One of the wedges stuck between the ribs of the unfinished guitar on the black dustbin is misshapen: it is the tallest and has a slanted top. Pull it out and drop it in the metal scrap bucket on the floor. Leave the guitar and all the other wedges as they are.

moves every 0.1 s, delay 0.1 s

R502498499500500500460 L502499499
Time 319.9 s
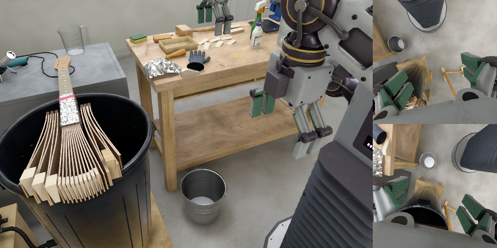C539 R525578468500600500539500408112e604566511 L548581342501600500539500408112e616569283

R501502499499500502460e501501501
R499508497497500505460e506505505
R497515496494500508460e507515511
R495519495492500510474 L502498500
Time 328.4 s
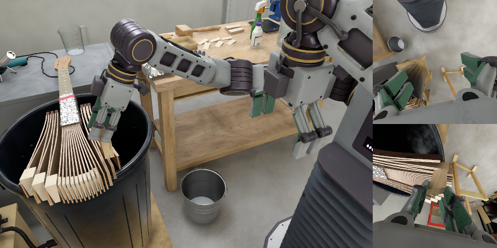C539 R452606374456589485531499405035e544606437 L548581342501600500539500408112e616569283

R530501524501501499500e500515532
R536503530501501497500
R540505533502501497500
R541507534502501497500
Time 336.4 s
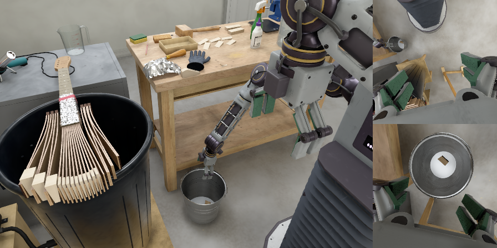C539 R528787503483598512520515403112e592646510 L548581342501600500539500408112e616569283

hold
hold
hold
hold
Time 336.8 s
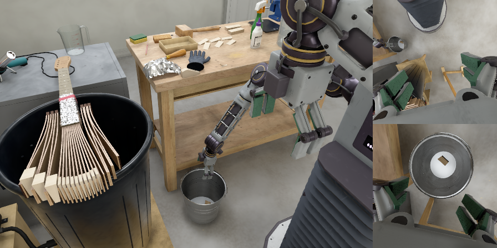C539 R528787503483598512520515403112e592646510 L548581342501600500539500408112e616569283

done
